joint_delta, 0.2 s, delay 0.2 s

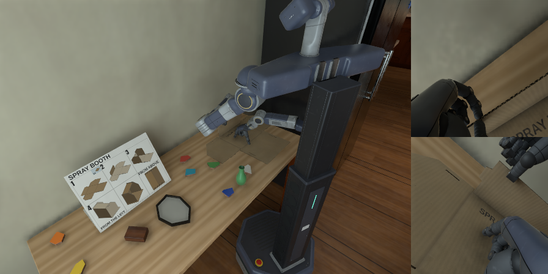R joints -38 5 0 81 -11 -51 19, 417 41 12, -1 0 -100, 92 40 -1, 70, tips 15 -10 124, 15 106 123, 6 44 74, -10 41 66, -22 39 59. L joints 31 48 -86 78 20 -76 76, 533 128 83, -13 -6 -99, -91 -40 14, 0, tips 19 -38 104, 21 -54 106, 6 -44 67, -10 -42 60, -22 -40 55. Torso joints 740. Base. Camera -637 678 946, 76 -28 -59, -39 -92 -7

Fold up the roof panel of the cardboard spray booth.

R498494499469487530519485t508527504i501497500m500500500r500500500l500500500 L478419619499416481415500t501489496i500512494m500500499r499500499l501499499 T498 B500500500
